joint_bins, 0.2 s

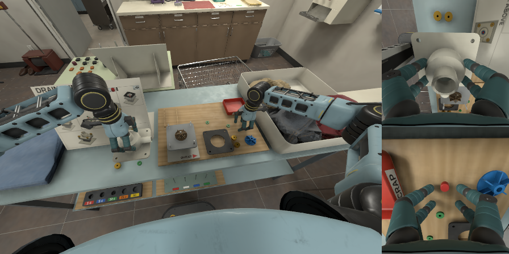R joints 77 62 -95 91 83 -73 -149, 487 -340 30, 0 0 -100, -100 0 0, 39, tips 18 -28 131, 19 28 131, -19 28 131, -19 -28 131. L joints 80 55 -77 124 88 -97 -112, 390 177 171, 0 0 -100, 100 0 0, 60, tips 19 38 125, 19 -38 126, -19 -38 124, -19 38 124. Torso joints 713. Base. Head -9 54. Camera 126 -11 583, 57 -9 -82, -15 -99 0

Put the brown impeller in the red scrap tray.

135 131 133 138 130 116 139 90 128 128 128 128 128 128 128 128 128 128 128 128 128 128 128 128 128 128 128 101 128 128 128 128 128 128 128 128 128 128 128 128 128 128 128 128 128 128
